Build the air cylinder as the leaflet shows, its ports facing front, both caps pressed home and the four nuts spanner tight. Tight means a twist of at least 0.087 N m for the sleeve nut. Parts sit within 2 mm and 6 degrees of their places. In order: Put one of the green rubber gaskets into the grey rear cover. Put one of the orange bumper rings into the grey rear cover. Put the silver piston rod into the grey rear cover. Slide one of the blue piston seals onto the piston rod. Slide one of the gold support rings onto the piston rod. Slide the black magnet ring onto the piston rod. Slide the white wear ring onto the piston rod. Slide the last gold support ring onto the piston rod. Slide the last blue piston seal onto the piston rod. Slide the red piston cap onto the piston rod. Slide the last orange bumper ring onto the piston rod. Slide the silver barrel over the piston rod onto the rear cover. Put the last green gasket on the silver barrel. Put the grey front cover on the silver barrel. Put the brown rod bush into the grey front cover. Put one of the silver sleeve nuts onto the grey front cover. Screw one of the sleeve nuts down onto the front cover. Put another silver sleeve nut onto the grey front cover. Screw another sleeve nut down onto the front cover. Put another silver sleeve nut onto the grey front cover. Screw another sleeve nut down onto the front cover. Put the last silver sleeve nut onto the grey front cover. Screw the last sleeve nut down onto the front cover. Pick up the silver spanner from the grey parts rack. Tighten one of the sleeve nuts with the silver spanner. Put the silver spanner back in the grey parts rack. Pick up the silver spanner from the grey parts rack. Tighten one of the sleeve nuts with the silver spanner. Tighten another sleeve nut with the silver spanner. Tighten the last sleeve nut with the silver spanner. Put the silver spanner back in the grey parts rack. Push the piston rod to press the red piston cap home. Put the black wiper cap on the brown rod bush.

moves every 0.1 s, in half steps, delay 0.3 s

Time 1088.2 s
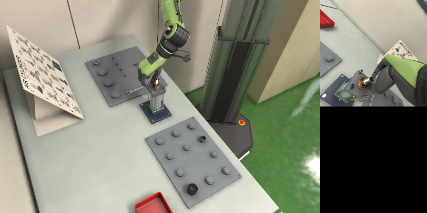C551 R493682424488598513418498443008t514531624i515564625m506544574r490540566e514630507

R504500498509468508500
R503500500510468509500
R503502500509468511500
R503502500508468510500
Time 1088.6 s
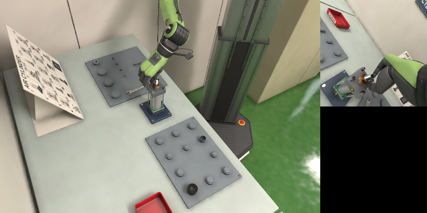C551 R493682424479596516434498425008t514531624i515564625m506544574r490540566e513628509

R504502501509468511500
R506500500509470511500
R504500498509470511500
R503502500508468512500
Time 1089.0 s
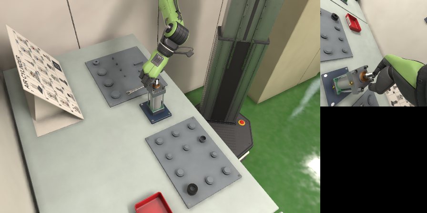C551 R493682424468593516453499412008t514531624i515564625m506544574r490540566e512627511

R503502503508468512500
R504502501508470512500t501499501
R504502501506474511500t501501500i500498499
R503502500506478508500t501506499i501494499m500500499r500500499
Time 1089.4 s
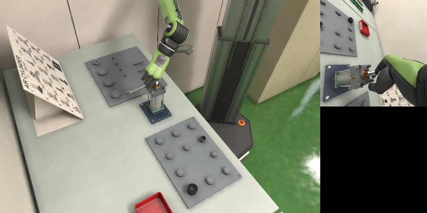C551 R493682424456589513475502403008t514531624i515564625m506544574r490540566e512625514

R501502501505486507500t500502500i500498500m499500500r500500501
Rt500505499i500496499m500500499r500500499
Rt499498501i499502501m500500501r500500501
Rt500498501
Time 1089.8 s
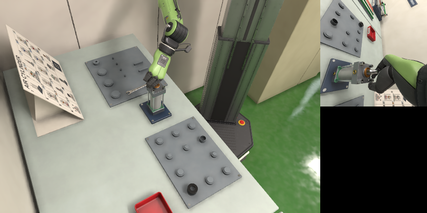C551 R493682424449585510490505401003t515534624i516560625m506544573r490540566e511624515

Rt500502501i500503501
Rt500504499i500496499r500500499
Rt501509497i502491497m500500498r500500497
Rt500501500i500499500m500499500r500500499
Rt500505499i500497499m500500499
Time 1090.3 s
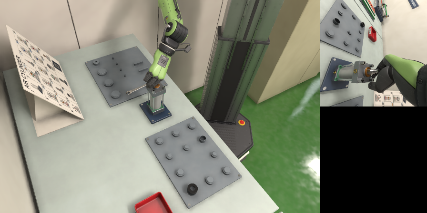C551 R493682424449585510490505401005t515533625i515562626m506544574r490540566e511624515

Rt501510497i501492497m500500497r500501498
Rt501512496i502489496m500500497r500500497
Rm500500497r500500497
R501500499499504499500m500500497r500500497
R501498499497510495500i501491497m500500497
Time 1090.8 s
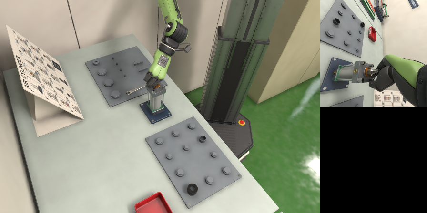C551 R493682424449585510490505401000t515537624i516558624m506544571r490541563e511624515

R499498499494520492500m500500497r500501497
R499498499494526489500
R499498499492530488500m500500497r500501497
R499498499492532488500
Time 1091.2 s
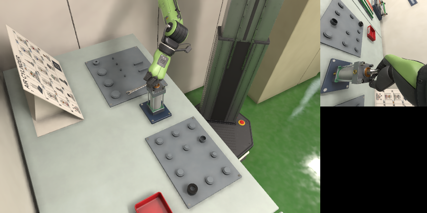C551 R493682424452587511483504402000t515538624i516558624m506544568r490541559e511625515

R499498499491532489500m500500497r500501498
R497498500491532489500
R497498500491532489500
R497498500491532489500t503510497m500501499r500501500
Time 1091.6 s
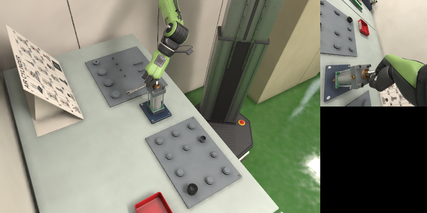C551 R493682424463592516462500408000t514538624i516558625m507544565r490542556e512627512

R497498500491532489500
R497498500490532491500
R497498500491532492500
R497498500491532492500
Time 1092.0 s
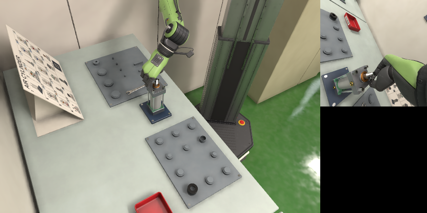C551 R493682424475595516441498419000t515538624i516558625m507545563r490543556e513628510

R499498499491532492500
R499500501491532492500
R499500501491532492500
R499498501491532492500
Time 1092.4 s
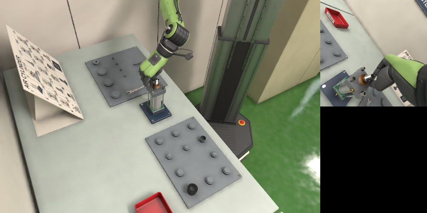C551 R493682424483597515426498433000t516538624i516558625m507545563r490543556e514629508

R499500501491530495500
R499500501493524496500t501509497
R499500501497514497500t501505499i501495499
R500500500499506499500t500499500i500501500
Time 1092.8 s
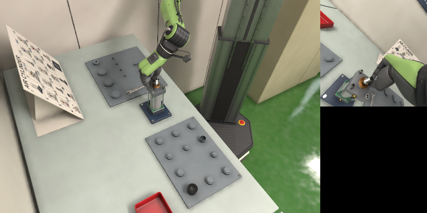C551 R493682424493599511411498454000t516538624i516558625m507545563r490543556e515631505

R500500500500502500500t500498500i500502500
Rt500497500i499503500
hold
Ri500501500
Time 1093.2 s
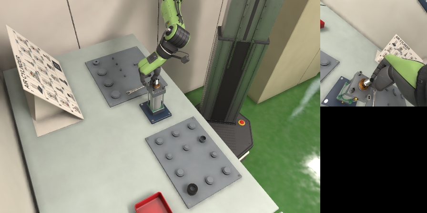C551 R493682424495599509408499461001t515537624i516560625m507545563r490543556e516631505

Rt500496500m500498503r500498504
Ri500501500m500499507r500499505
Rt500496500m500499505r500499505
Rm500500506r500499505
Rm500500505
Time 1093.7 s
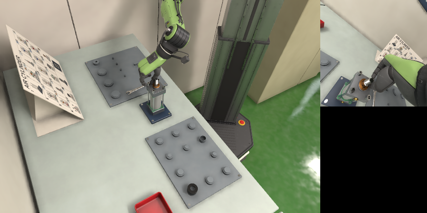C551 R493682424495599509408499461005t515533624i516562625m507544565r490542558e516631505

Rr500499503
hold
Rm499500501
Rr500500501
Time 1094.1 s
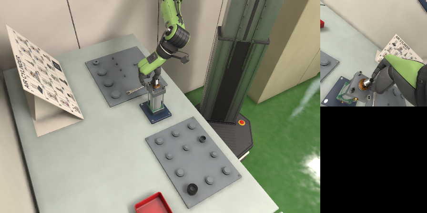C551 R493682424495599509408499461008t515530624i516563625m507543573r490541564e516631505

R500498500501498501500
R500498500503490503500i500501500
R501498499504482504500
R501500499506474505500
R503500497507468507500
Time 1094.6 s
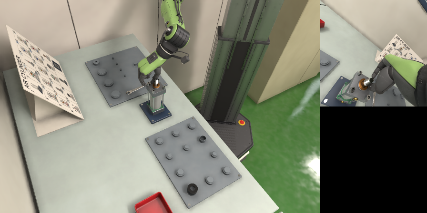C551 R493682424494599510409499458008t515530624i515563625m506543574r490541566e515631505

R504500498509466508500
R504500498509468508500
R503500500510468509500
R503500500510468509500
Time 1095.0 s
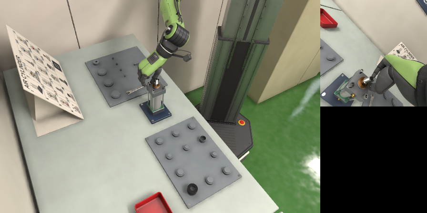C551 R493682424487598514420498440008t515530624i515564625m506543574r490541566e514629507

R504500498510468509500
R504502498508468510500
R503502500508468510500
R504502501509468511500
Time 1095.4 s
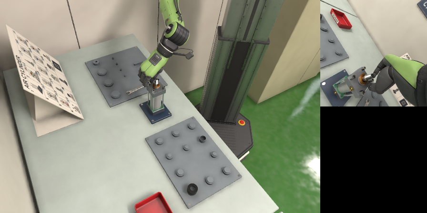C551 R493682424477596517437498423008t515530624i515564625m506543574r490541566e513628509

R504500501509468511500
R506500500509468511500
R504502501509470511500
R503502500508470512500
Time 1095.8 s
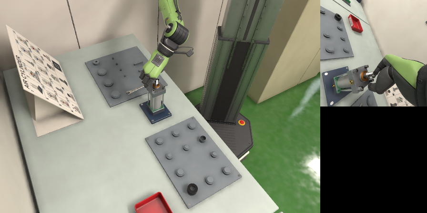C551 R493682424466593516457499410008t515530624i515564625m506543574r490541566e512627512

R503500500508468512500
R504502501508470512500i500501500
R503502503508478510500t500504499i500496499r500500499
R503502500505484507500t500500501i500499500r500499500
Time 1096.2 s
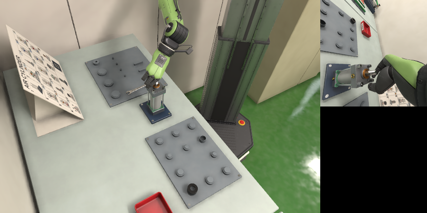C551 R493682424455588512478502402008t515530624i515564625m506543574r490541566e512625514

Rt500503499i500497499
Rt500508498i501493498m500500497r500500497
Rt500499500i500502501m500500501r500501500
Rt500501500i500500501m500501500
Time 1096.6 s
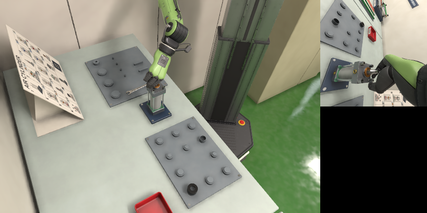C551 R493682424449585509490505401006t515532624i516562625m506543574r490540566e511625515

R500500500t501506499i501496499m500500498r500500499
Rt501511497i501490497r500500497
Rt501510497i501491497m500500497
Rm500500497r500500497
Rm500500497r500500497
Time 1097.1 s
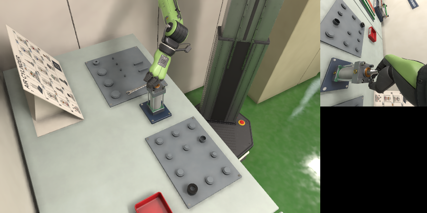C551 R493682424449585510490505401000t516536623i516558624m506544572r490541564e511624515

R500500500499502499500m500500497
R500500500498508496500t500509497m500500497r500501497
R499500499495516493500m500500497
R499498499494526489500
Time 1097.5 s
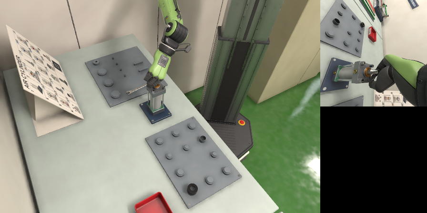C551 R493682424449586509490505401000t516537623i516557624m506544568r490541560e511624515

R497498497492530488500t501509497m500501497r500501498
R497498497492532488500
R497498500491532489500
R497498500491532489500
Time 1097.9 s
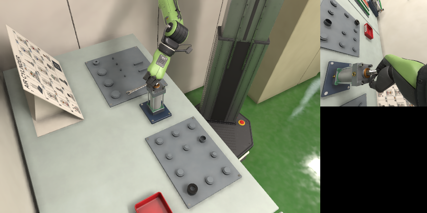C551 R493682424457589513474502403000t515537623i516557624m506544564r490542557e512626513

R497498500491532489500
R497498500491532489500
R497498500492532490500
R497498500492532490500
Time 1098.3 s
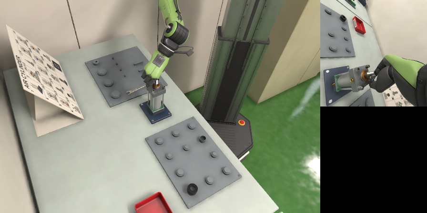C551 R493682424468593516452499412000t515537623i516558624m506545563r490542556e513627511

R499500501490532491500
R499498501490532491500
R497498503491532492500
R496500502491532492500
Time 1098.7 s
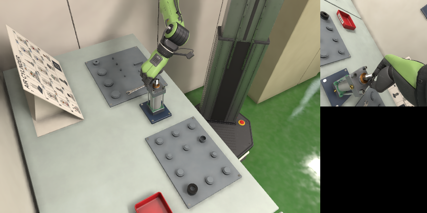C551 R493682424479596516433498426000t515537623i516558624m506545563r490542556e514629509

R499500501491532492500
R499498501491532492500
R497500503493530493500
R497500503494526495500
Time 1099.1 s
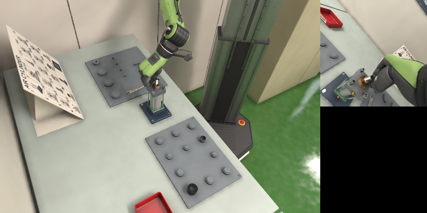C551 R493682424489598513418498443000t515537623i516558624m506545563r490542556e515630507

R499500501494518497500t501505499i501495499
Rt500501500i500499500
R499500501500502500500t500499500i500501500
Rt500499500i500502500
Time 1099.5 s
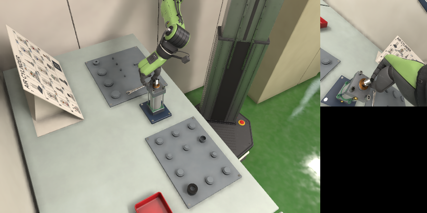C551 R493682424494599510409499459000t515538623i516558624m506545563r490542556e515631505

hold
hold
Ri500499500
hold
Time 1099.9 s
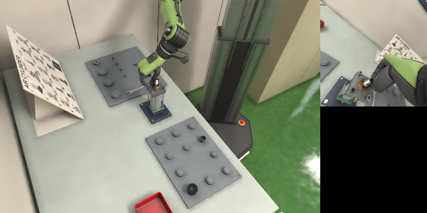C551 R493682424495599509408499460002t515536623i516560625m506545563r490542556e516631504

Rt500500499
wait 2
R503498500501492501500
R503498500504484504500
R501498499506476505500
R501500499507470507500i500499499
R503500500509468508500
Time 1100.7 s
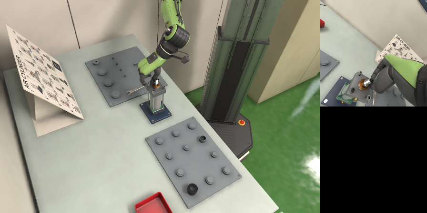C551 R493682424494599510410499457002t515535622i516560625m506545563r490542556e515631505

R503500500509468508500t500500501
R504500498509468508500
R504500498510468509500
R504500498510468509500
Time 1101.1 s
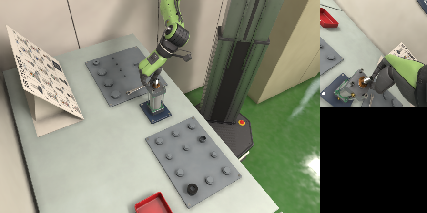C551 R493682424486598514421498439002t515535622i516560624m506545563r490542556e514629508

R503500500509468511500
R503500500508468510500i500499500
R506502500509468511500t500501499
R506502500509468511500
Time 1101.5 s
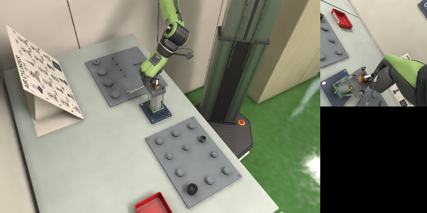C551 R493682424476596517438498422002t515535623i516560624m506545563r490542556e513628510

R504502498509468511500i500499500
R503500500508468512500
R504500501508468512500
R504502501508470512500
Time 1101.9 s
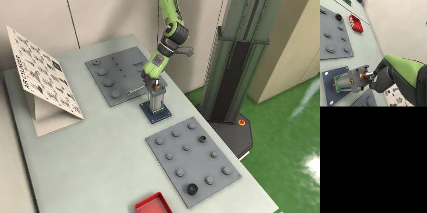C551 R493682424465592516458500409002t515535623i516560624m506545563r490542556e512627512

R504502501508472512500t500497501i500503501m500499512r500498510
R503502500506476511500t500501500i500498499m500499511r500498509
R503502500506482508500t501506499i501493498m500500505r500499504
R501504501503490505500t501510498i501489497m500500497r500500497
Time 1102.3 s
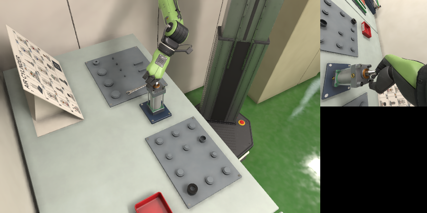C551 R493682424455589513477502403002t515535623i516560624m506545563r490542556e512625514

Ri501492498m500500497r500500497
Rm500500497r500500497
Rm500500497r500500497
Rt501509497i501492497m500500497
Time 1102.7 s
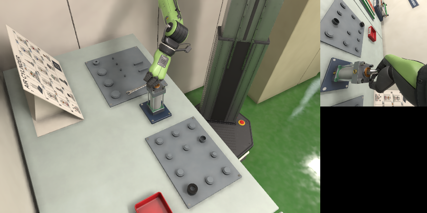C551 R493682424448585510490505401000t515536623i516557624m506543570r490540562e511625515

R500502500499502499500t502510497i502491497m500500497r500501497
R500500500497508497500m500500497
R499500499497514495500
R499500499495522490500m500501498r500501499
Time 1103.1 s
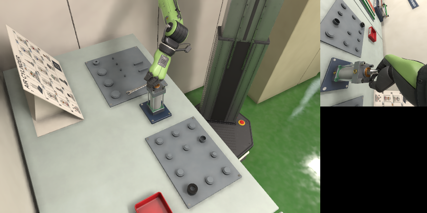C551 R493682424449585510490505401000t515536623i516557624m506544567r490540558e511624515

R499500499492528488500
R497500500491532486500
R497500500492532488500
R497500500492532488500
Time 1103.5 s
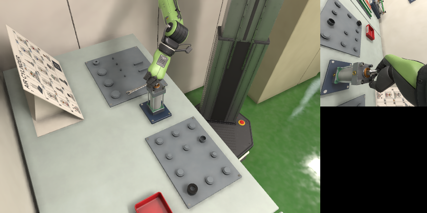C551 R493682424454588513479503402000t515537623i517557624m506544564r490542556e512625514

R497500500491532489500
R497500500491532489500
R497500500491534489500
R497500500491534489500
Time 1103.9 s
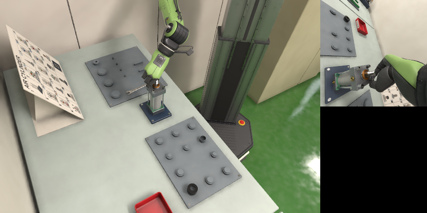C551 R493682424466593516457500410000t514537623i517557624m506545563r490542556e513627511

R496500502490534491500
R496500502491534492500
R497500500491532492500
R499500501491532492500
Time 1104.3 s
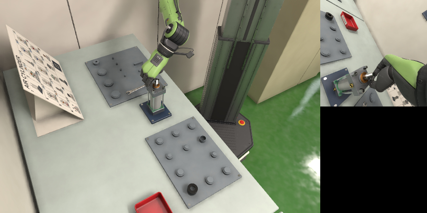C551 R493682424477596516437498422000t514537623i517557624m506545563r490542556e513628509

R499500501491534492500t503509498r500501500
R497500503491534492500
R499500501490532493500
R499502501491528495500
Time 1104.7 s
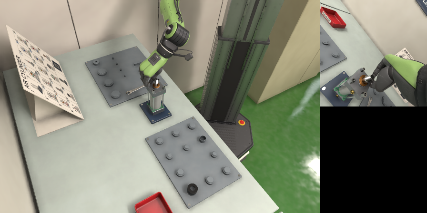C551 R493682424485598514423498436000t515537623i517558624m506545563r490542556e514629507

R499502501496522496500t502506498i500492498
R499500501499512499500t501502499i500497499
Rt500499500i500501500
R500502500500500500500t500498500i501502500
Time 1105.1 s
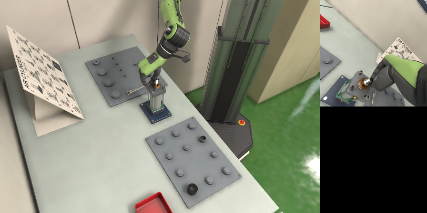C551 R493682424494599510409499458000t515538624i517558625m506545563r490543556e516631505

Rt500497500i500503500
R500500500
Rt500496500i500501500m500499503r500499502
Ri499500500m500499504r500498504
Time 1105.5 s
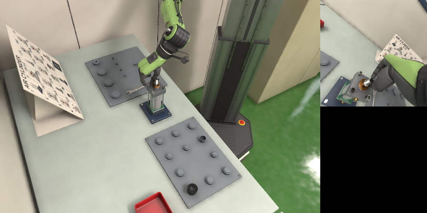C551 R493683424495599510408499461002t515536624i517560625m507545563r490543556e516631504

Rt500497500i499501500m500500506r500498506
Rm500500506r500499505
Rt500499501m500500505r500499504
Rm499500504r500499503
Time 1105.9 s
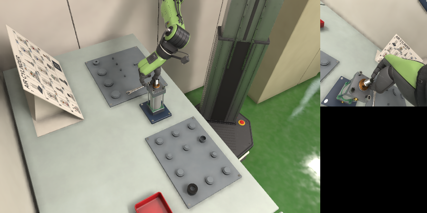C551 R493683424495599510408499461006t515532624i516562625m507544567r490541559e516631504

Ri499501500
Rr500500502
hold
hold
